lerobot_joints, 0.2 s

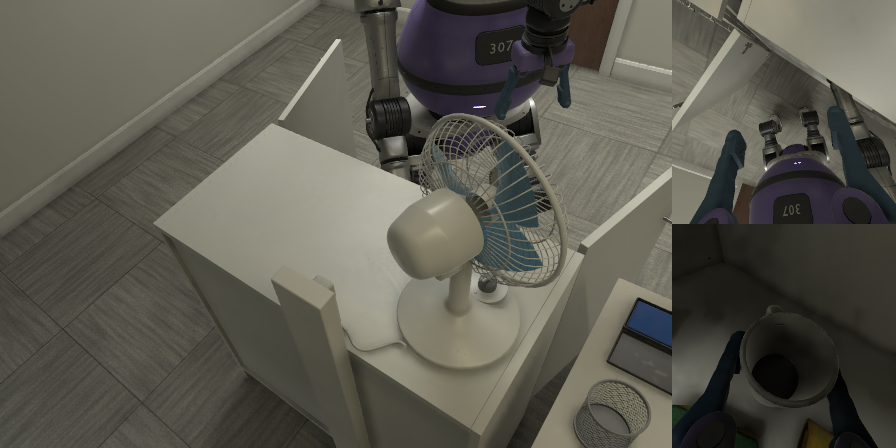R joints 28 4 -9 25 -90 -21 -66, 622 -351 507, 78 -34 -53, -40 -92 0, 87. L joints 105 -1 -91 69 -76 94 -109, 492 -63 1018, 0 0 -100, 0 -100 0, 100. Torso joints 177. Camera 1214 -428 1617, -66 -1 -75, 12 98 -13
{"right_j1.pos": 27.5, "right_j2.pos": 3.8, "right_j3.pos": -9.4, "right_j4.pos": 24.7, "right_j5.pos": -90.4, "right_j6.pos": -20.8, "right_j7.pos": -65.7, "right_grip.pos": 87, "left_j1.pos": 104.9, "left_j2.pos": -1.4, "left_j3.pos": -90.9, "left_j4.pos": 68.9, "left_j5.pos": -75.7, "left_j6.pos": 94.2, "left_j7.pos": -109.2, "left_grip.pos": 100, "t1.pos": 176.5}

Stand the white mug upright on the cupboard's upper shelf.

{"right_j1.pos": 27.8, "right_j2.pos": 3.8, "right_j3.pos": -9.6, "right_j4.pos": 24.2, "right_j5.pos": -90.6, "right_j6.pos": -20.8, "right_j7.pos": -65.3, "right_grip.pos": 62, "left_j1.pos": 104.9, "left_j2.pos": -1.4, "left_j3.pos": -90.9, "left_j4.pos": 68.8, "left_j5.pos": -75.6, "left_j6.pos": 94.2, "left_j7.pos": -109.2, "left_grip.pos": 100, "t1.pos": 176.5}
